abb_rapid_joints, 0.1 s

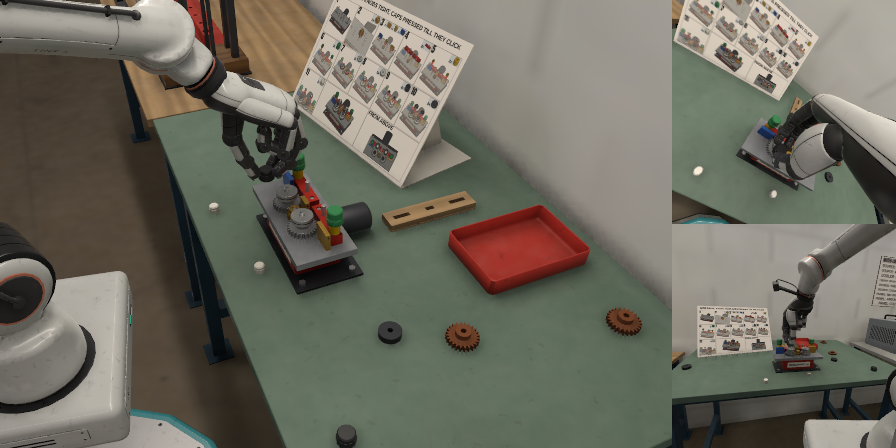R joints -34 -22 133 -35 42 27, 438 213 152, 1 -1 -100, 98 20 1, 15, tips 22 48 176, 34 84 178, 9 86 178, -15 61 80, -31 60 72. Torso joints 392. Base. Camera 358 -676 755, 17 75 -64, 98 -22 0
MoveAbsJ [-33.8,-22.0,133.3,-34.6,41.8,26.8], vmax, fine, tool0;
g_MoveTo 15.2;
Set_thumb [21.8,48.4,176.1];
Set_index [34.3,83.6,178.1];
Set_middle [9.3,86.2,177.6];
Set_ring [-14.7,61.0,79.6];
Set_little [-31.2,59.6,72.2];
Set_torso [392.1];
Set_base [0.0,0.0,0.0];

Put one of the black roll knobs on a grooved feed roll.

MoveAbsJ [-27.8,-21.2,133.0,-18.7,36.0,4.9], vmax, fine, tool0;
g_MoveTo 0.7;
Set_thumb [23.8,65.4,171.1];
Set_index [32.4,74.9,175.2];
Set_middle [8.8,77.2,173.7];
Set_ring [-15.0,61.5,79.2];
Set_little [-30.2,58.9,72.5];
Set_base [-0.1,-0.1,0.0];
